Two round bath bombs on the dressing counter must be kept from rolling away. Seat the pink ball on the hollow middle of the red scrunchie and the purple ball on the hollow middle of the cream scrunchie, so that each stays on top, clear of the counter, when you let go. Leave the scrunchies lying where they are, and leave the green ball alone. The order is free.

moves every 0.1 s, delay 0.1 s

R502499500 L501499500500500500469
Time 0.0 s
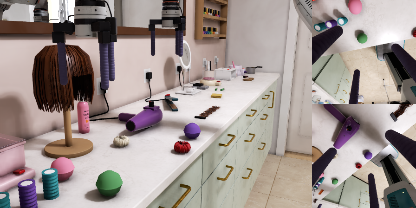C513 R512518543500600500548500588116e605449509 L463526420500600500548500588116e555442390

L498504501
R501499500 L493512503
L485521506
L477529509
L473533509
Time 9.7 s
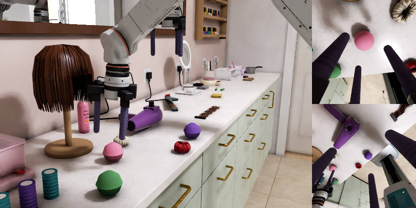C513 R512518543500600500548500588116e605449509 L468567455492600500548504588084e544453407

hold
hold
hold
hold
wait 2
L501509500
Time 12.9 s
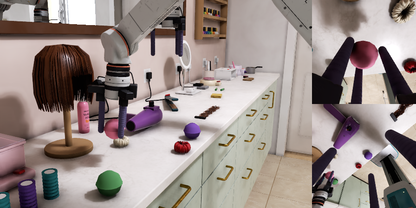C513 R512518544500600500548500588116e605449509 L468567456492600500548504588062e544453407

hold
hold
L511498503
L522498507
L533498511
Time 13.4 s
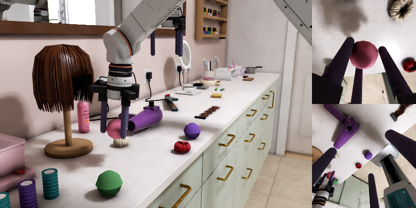C513 R511518543500600500548500588116e605449509 L471567456492600500547504588062e545452407

L542498514
L547498515
L548499517
L547501517
L547503517
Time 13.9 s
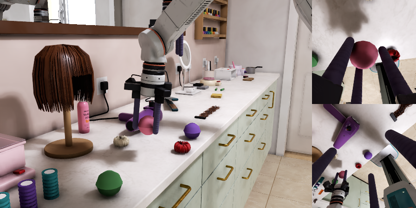C513 R512518544500600500548500588116e605449509 L495567465491600500547504588062e559446412

L547505516
L545508514e514497505
L534514510e500501503
L521518507e494505507
L510517503e490507507
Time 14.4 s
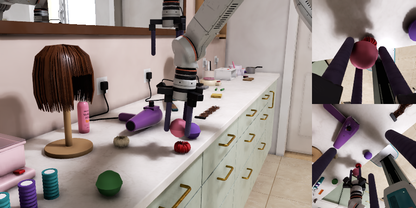C513 R512518544500600500548500588116e605450509 L517574473491600500547504588062e570444417

L504512501e489506504
L501505500e492504501
L501500499e496502501
Le497502501
hold
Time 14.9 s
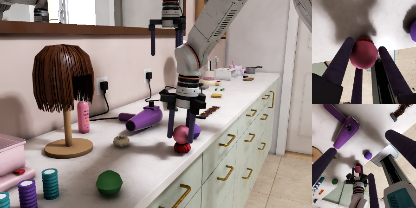C513 R512518544500600500548500588116e605450509 L518578473491600500548504588062e567445417

L500500499500500500523
hold
hold
hold
L501497499
L502490500
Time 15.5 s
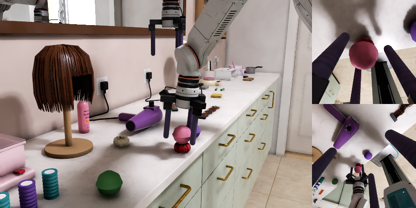C513 R512518544500600500548500588116e605450509 L518578473491600500548504588085e567445417

L503480501
L506470507
L510466515501500500500e504494490
L512474526e496499497
L514486536501500500500e489506507
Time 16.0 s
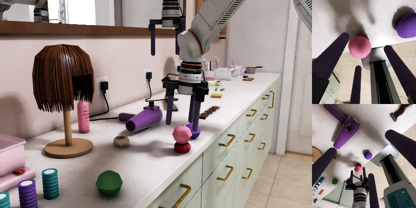C513 R512518544500600500548500588116e605449509 L521564478491600501547503588085e571442413

L516494541501500499500e487511514
L518498542502500499500e485513515
L518501539e485513516
L516505532502500500500e485514516
L510509520e488512512
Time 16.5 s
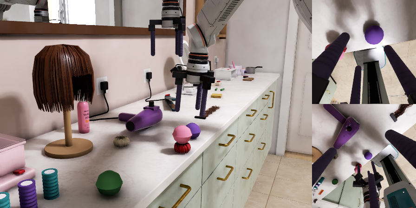C513 R512518544500600500548500588116e605450509 L529563498492600502547502588085e566446419

L504512508e492509509
L501508502e495505505
Le497502502
L501499498501500500500
L501499498
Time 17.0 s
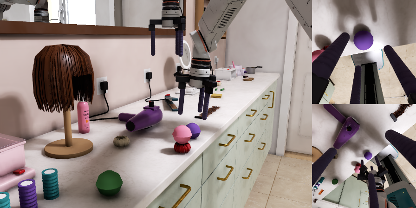C513 R512518544500600500548500588116e605449509 L531567504492600504547501588085e563450423

hold
hold
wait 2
L500499498
hold
hold
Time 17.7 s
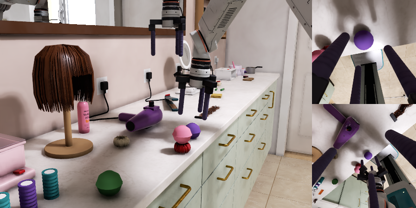C513 R512518544500600500548500588116e605450509 L531567504492600504547500588085e563450423

hold
L499510500
L498521501
L498530501
L498532500
L499527499
